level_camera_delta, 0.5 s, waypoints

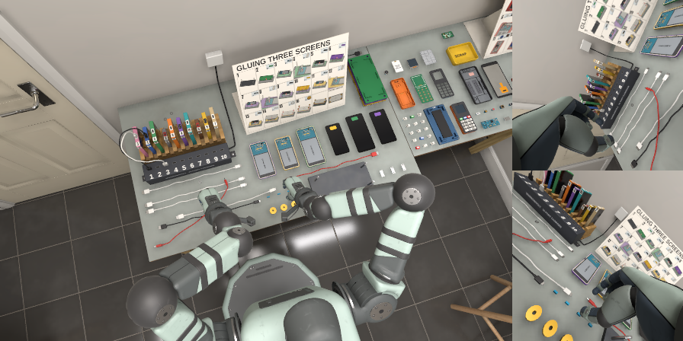R 130 1140 236, -13 99 -4, -28 0 96, 15, tips 13 20 105, 13 58 105, 5 37 62, -8 34 55. L -121 1012 169, -30 95 -9, 28 0 -96, 12, tips 13 -22 105, 13 -56 105, 5 -37 62, -8 -33 55. Base. Camera 1253, 2 96 26, 100 -2 0

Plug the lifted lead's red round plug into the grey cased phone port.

R500500500500500500501t500500500i500500500m500500500r500500500 L358617419483500558501t500500500i499500501m500500500r500500500 B500500500
